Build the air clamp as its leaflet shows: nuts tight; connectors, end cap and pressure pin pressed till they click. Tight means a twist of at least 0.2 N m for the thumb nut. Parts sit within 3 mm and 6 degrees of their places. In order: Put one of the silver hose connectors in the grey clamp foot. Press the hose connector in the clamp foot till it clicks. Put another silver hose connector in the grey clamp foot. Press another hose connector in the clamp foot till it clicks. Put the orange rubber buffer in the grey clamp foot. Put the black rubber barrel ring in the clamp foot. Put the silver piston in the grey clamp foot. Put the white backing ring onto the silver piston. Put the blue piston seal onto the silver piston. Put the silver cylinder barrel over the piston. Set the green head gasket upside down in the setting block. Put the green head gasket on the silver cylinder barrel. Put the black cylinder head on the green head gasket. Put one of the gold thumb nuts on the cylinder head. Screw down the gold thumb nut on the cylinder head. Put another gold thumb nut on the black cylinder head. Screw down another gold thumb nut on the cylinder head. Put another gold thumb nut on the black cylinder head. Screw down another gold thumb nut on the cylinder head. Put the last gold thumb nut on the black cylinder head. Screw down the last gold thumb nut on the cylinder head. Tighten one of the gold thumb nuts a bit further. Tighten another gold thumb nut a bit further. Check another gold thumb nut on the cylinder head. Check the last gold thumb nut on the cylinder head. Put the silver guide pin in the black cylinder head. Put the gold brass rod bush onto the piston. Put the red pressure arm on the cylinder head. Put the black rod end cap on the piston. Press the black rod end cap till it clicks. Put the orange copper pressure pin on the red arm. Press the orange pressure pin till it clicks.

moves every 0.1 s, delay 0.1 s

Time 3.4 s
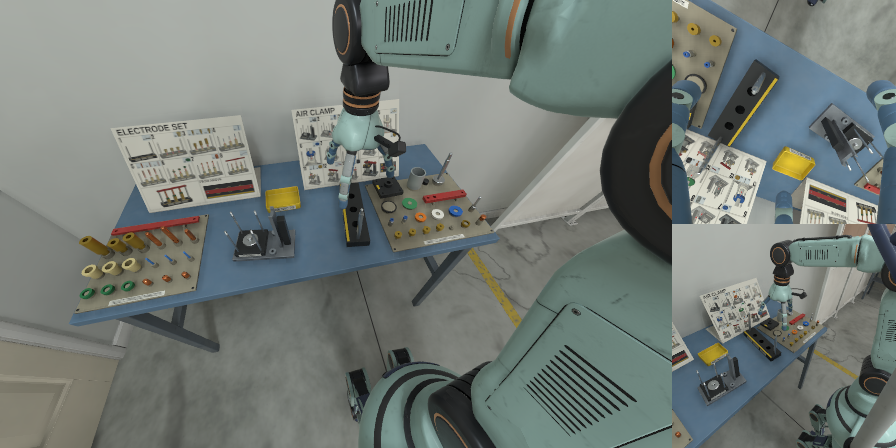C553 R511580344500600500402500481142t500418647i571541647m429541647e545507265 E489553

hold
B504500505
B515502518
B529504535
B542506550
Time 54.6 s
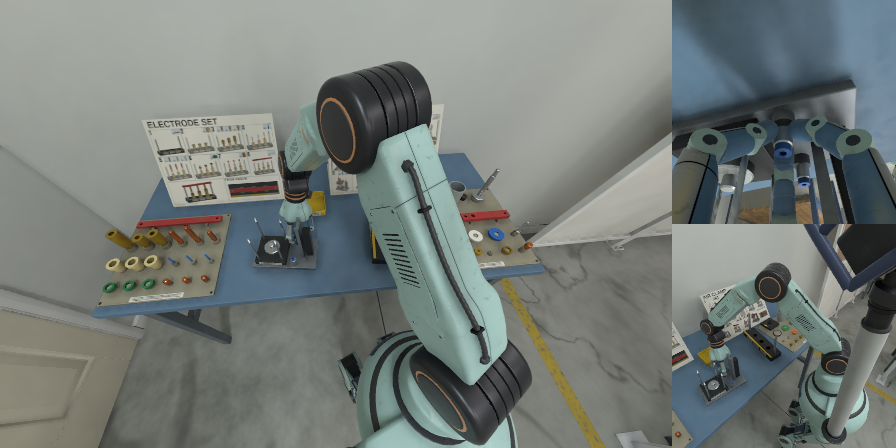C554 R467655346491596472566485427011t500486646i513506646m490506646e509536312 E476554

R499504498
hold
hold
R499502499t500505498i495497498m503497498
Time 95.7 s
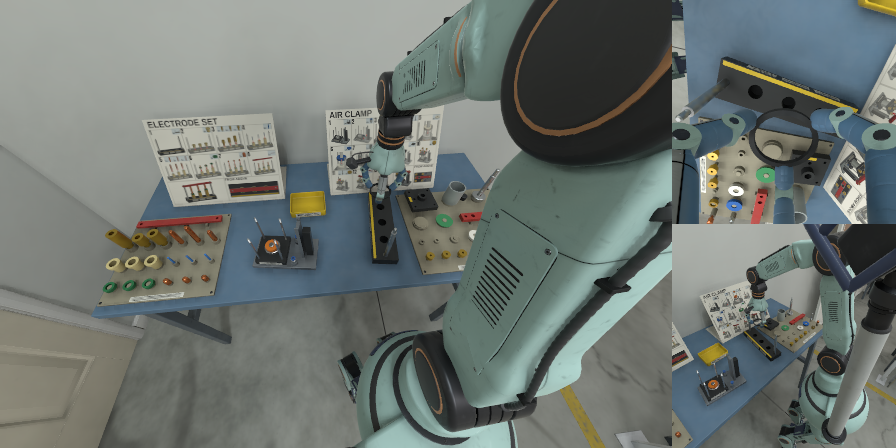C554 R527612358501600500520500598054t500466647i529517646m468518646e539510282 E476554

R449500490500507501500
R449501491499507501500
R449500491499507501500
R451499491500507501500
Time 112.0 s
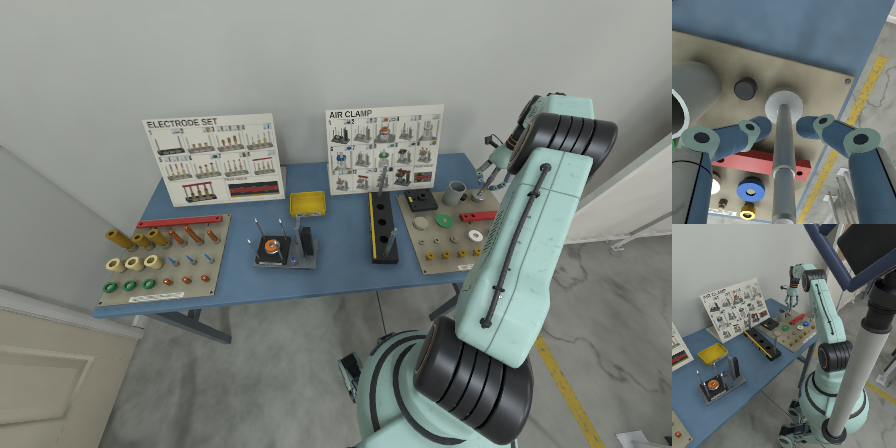C554 R635641396500600500598500482024t500480646i517510647m482511647e588557327 E476554

Rt500505500i495497500m504498500
Rt500505500m504498500
Rt500505500i496497500m504497500
Rt500503500i499499500m504497500
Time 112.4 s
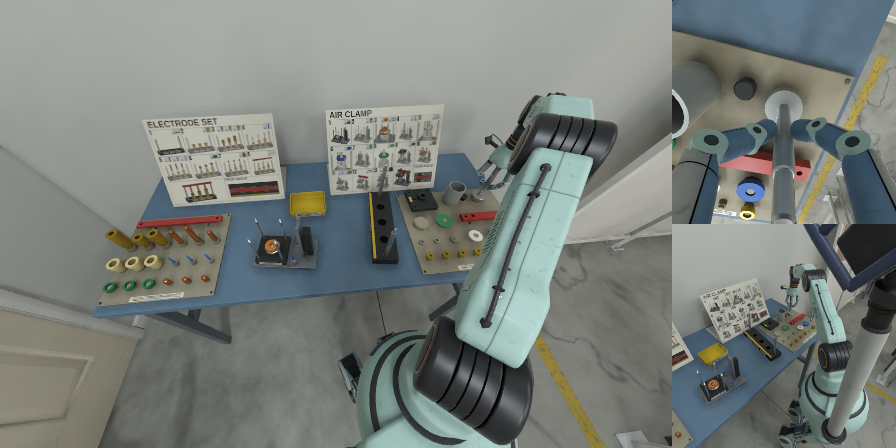C554 R635641396500600500598500482014t500485647i512508647m486508647e588557327 E476554

Rt500503498i495497497m504497497
Rt500511494i485491491m514492491
Rt500516491i480488486m519489487
Rt500515492i481489488m518490489
hold
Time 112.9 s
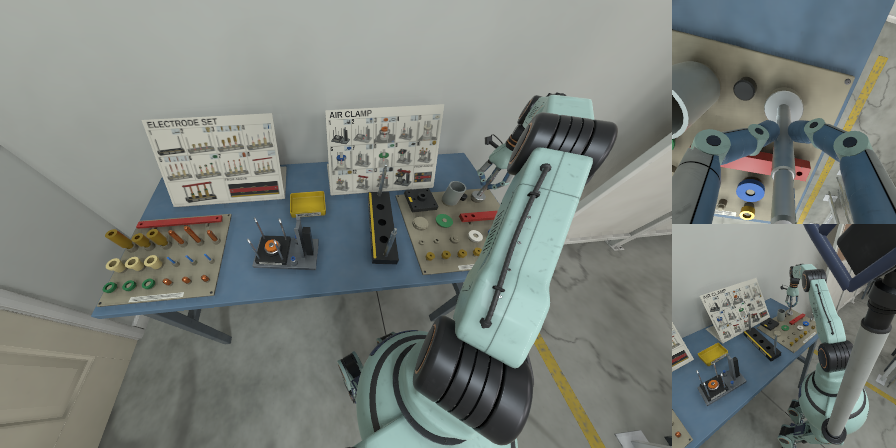C554 R635642396500600500598500482010t500487646i510506646m488507646e588557327 E476554

hold
hold
hold
R501499499
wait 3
R500497499
R500495499
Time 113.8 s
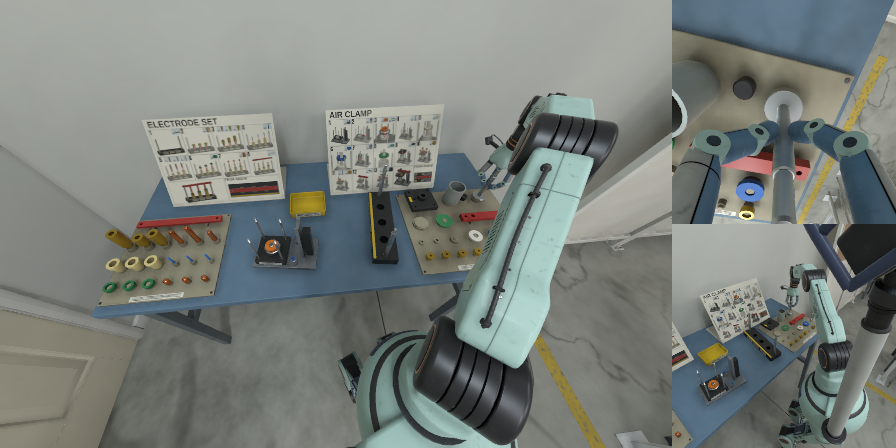C554 R635641396500600500598500482010t500487646i510506646m488507646e588557326 E476554

R500494499
R500493499
R500489500t500516491i480488486m520489487
R500485501t500518490i477487484m523487485
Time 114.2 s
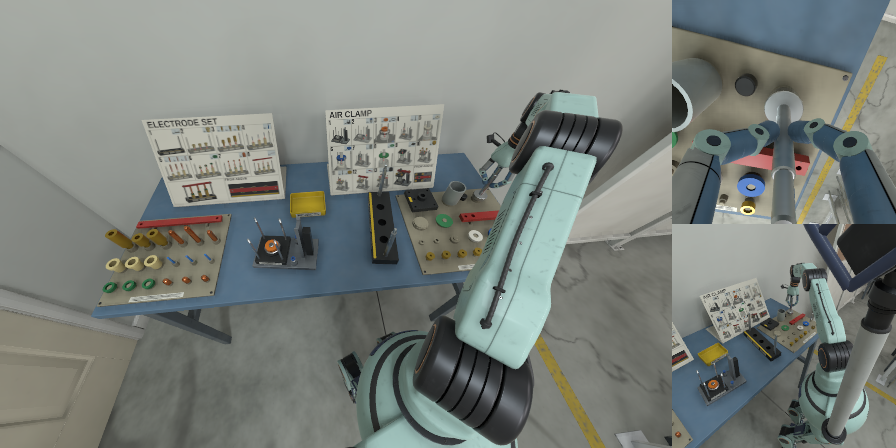C554 R635638396500600500598500482010t500487646i510506646m488507646e588555326 E476554

R500480500t500520488i475485481m525486482
R500474498
R499466496
R495462494
